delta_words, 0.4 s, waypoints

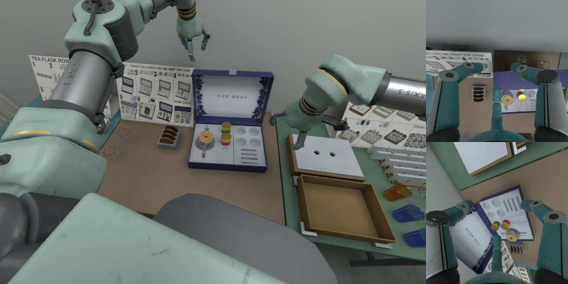R 249 408 361, 9 94 33, -85 24 -47, 94, tips 0 -55 147, 47 27 147, -48 28 147. L -76 320 718, 5 93 36, 91 -19 36, 57, tips 0 37 146, 32 -18 146, -32 -19 146. Base. Head 22 52. Camera 690, 0 80 61, 100 0 0

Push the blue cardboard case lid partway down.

R left 44 up 41 away 133 tipaway 14 ccw 25 tipright 9 open 1i500500500m500500500 L right 0 open 1t500500500i500500500m500500500 B500500500 E501500
